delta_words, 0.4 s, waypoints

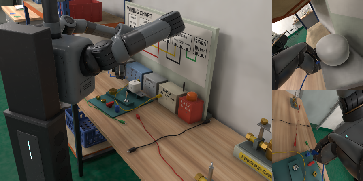R -65 558 1275, 0 100 0, -21 0 -98, 10, tips 16 32 124, 25 58 125, 6 59 124, -14 43 56. L -129 683 1723, 5 99 10, 63 4 -77, 8, tips 16 -33 123, 24 -58 125, 6 -59 124, -14 -43 56. Base. Camera 747, 1 45 89, 100 -2 0

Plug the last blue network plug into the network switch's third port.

R right 1 ccw 1 close 10t503519494i499490496m500493497r500498501 L right 11 up 1 away 3 tipaway 1 cw 1 tipright 2 close 8t508462480i498525488m500516492r500500500 B500500501
